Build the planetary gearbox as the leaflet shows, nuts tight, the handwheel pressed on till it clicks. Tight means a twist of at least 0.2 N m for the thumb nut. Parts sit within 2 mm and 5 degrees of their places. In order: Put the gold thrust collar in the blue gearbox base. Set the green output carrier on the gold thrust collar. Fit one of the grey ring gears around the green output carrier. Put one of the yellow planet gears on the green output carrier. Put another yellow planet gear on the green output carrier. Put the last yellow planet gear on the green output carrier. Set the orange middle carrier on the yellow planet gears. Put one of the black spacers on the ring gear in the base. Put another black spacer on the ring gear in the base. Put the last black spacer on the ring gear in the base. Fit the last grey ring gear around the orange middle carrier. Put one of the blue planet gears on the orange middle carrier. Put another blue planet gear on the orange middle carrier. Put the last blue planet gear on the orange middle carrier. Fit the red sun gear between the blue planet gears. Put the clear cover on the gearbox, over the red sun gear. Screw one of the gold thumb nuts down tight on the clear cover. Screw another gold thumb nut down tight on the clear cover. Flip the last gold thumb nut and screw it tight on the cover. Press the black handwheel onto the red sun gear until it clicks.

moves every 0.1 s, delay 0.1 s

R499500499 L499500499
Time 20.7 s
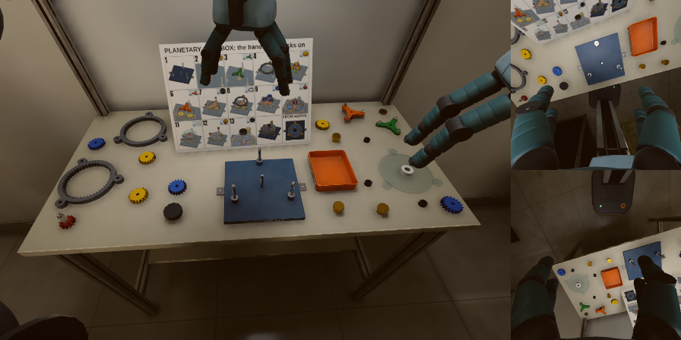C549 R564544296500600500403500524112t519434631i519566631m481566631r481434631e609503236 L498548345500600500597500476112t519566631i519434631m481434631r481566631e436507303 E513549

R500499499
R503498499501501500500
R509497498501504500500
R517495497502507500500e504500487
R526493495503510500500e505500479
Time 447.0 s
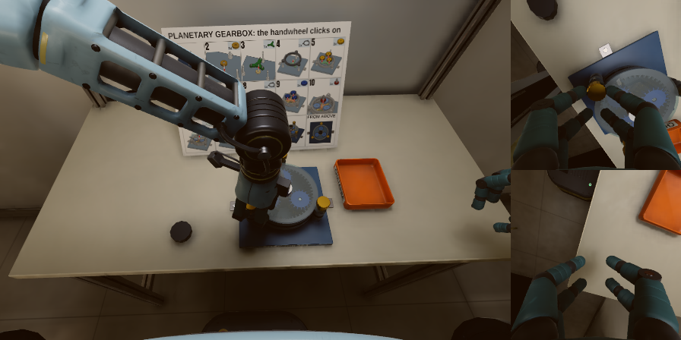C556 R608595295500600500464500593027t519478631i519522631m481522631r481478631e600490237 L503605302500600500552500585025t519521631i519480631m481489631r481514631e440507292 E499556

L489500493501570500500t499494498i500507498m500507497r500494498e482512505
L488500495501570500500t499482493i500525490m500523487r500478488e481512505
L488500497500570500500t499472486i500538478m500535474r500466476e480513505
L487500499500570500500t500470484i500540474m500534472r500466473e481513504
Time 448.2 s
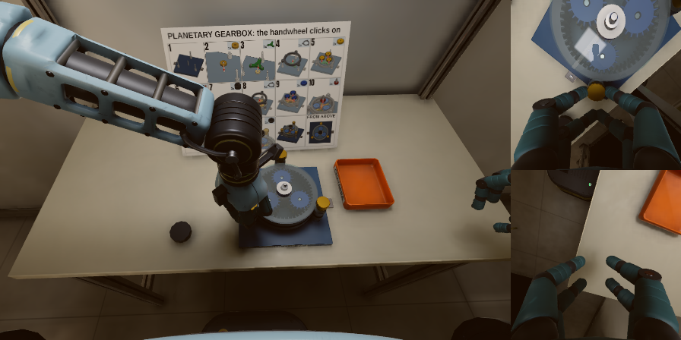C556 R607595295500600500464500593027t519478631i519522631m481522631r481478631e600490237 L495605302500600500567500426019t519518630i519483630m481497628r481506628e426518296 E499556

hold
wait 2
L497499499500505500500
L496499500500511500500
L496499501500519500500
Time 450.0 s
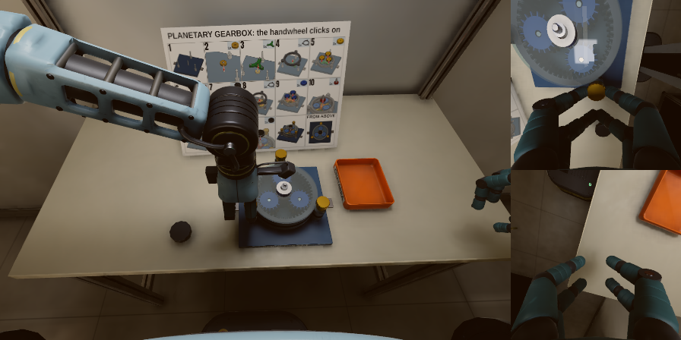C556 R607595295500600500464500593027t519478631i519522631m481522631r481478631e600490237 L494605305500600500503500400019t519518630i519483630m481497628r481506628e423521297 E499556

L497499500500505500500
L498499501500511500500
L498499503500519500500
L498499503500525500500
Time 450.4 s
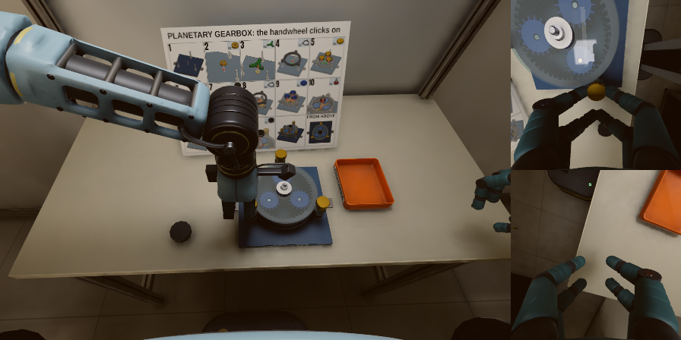C556 R607595295500600500464500593027t519478631i519522631m481522631r481478631e600490237 L494605305500600500496500400019t519518630i519483630m481497628r481506628e423522297 E499556

L498499504500529500500
L499499504500530500500
L500499504500531500500
L500499504500530500500
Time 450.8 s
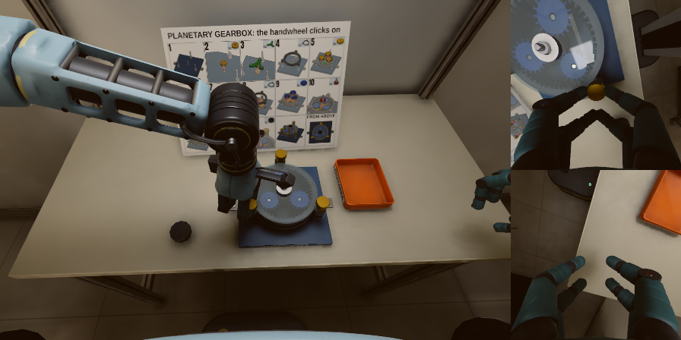C556 R607595295500600500464500593027t519478631i519522631m481522631r481478631e600490237 L494605307500600500466500406019t519518630i519483630m481497628r481506628e423524298 E499556

L500499503500526500500e501501501
L500499502500520500500
L499499501500513500500
hold
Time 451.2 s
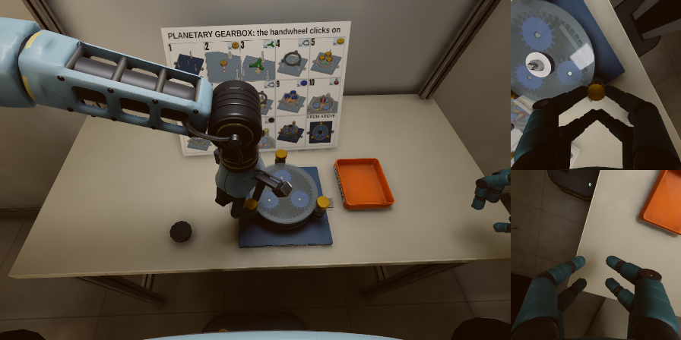C556 R607595295500600500464500593027t519478631i519522631m481522631r481478631e600490237 L495605308500600500442500419019t520518630i519483630m481497628r481506628e423525298 E499556

L498499500
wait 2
Lt499478490i500532481m500526481r500473482
L498498500t500492497i500512495m500510495r500490495
Lt500501500i500499500m500499500r500501500
L498496500t500503500i500497500m500497500r500503500
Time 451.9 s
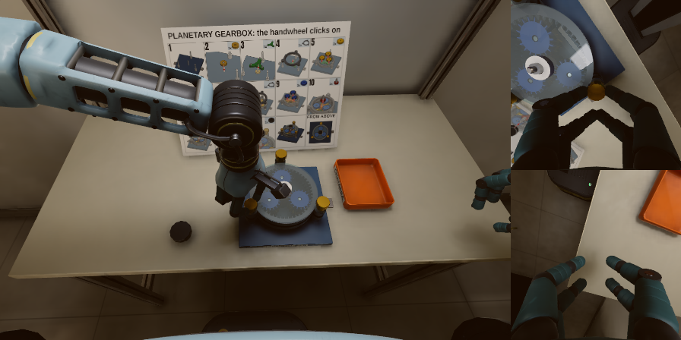C556 R607595295500600500464500593027t519478631i519522631m481522631r481478631e600490238 L495605308500600500439500421020t520518630i519482630m481497628r481507628e423525298 E499556

L498491500t499505500i500496500m500495500r500505500
L496486498t499510500i500491500m500483501r500514501
L484483494500498500500t499509501i500491501m500482503r500515502
L467484489500496500500t499503501i500496501m500484502r500513502
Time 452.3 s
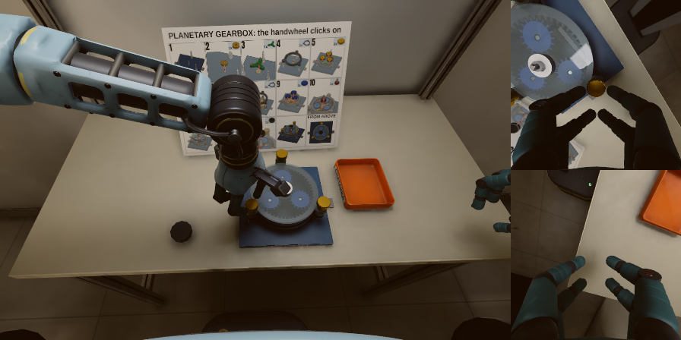C556 R608595295500600500464500593027t519478631i519522631m481522631r481478631e601490237 L495603308500600500438500421034t520526630i519476630m481487629r481515629e422523297 E499556

L450489485500493500500m500490501r500508501
L440495482500491500500e445498470
L436501480500490500500e442502464
L437506480500490500500e444507460
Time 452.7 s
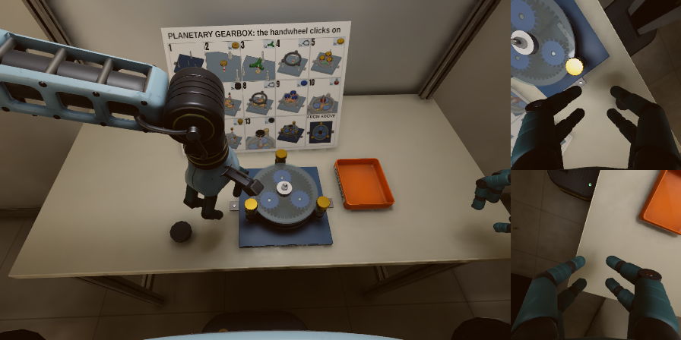C556 R608595295500600500464500593027t519478631i519522631m481522631r481478631e600490237 L482599305501600501443501418038t519527631i519473631m481475631r481525631e409522291 E499556

L446512482499492501500
L458516486499494501500
L474517491
L487516495
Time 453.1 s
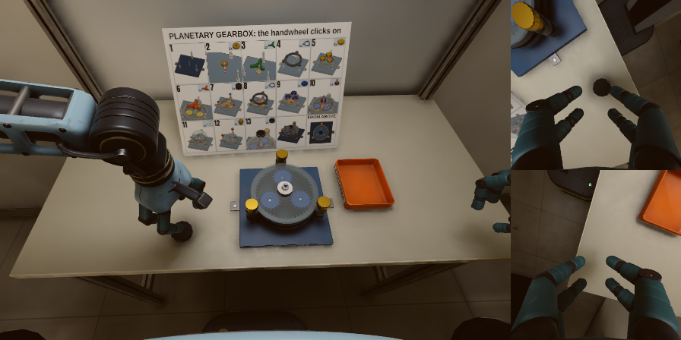C556 R608595295500600500464500593027t519478631i519522631m481522631r481478631e601490238 L464602299501600501451501413037t519527631i519473631m481474631r481526631e393526280 E499556

L495510497
hold
hold
hold
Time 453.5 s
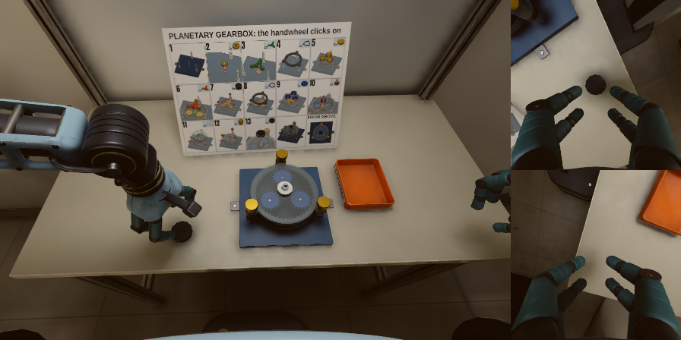C556 R608595295501600500464500593027t519478631i519522631m481522631r481478631e601490238 L461606298500600500452500412037t519527631i519473631m481474631r481526631e391528278 E499556

L500505499t500505500i500495500m500494501r500506501
L500512499
L500524499i500495500
L500534499r500503500
